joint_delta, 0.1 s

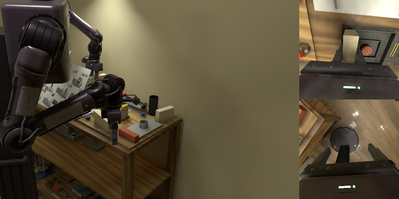R joints -22 8 -24 133 -5 -109 30, 288 -106 188, 0 0 -100, 0 -100 0, 110. L joints 53 96 -95 77 -52 14 -66, 239 650 128, -4 -3 -100, -64 77 0, 32. Torso joints 930. Base. Camera 193 -1067 776, 22 89 -41, 98 -21 6

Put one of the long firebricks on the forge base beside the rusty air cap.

L496495497496507502502468 B500500500
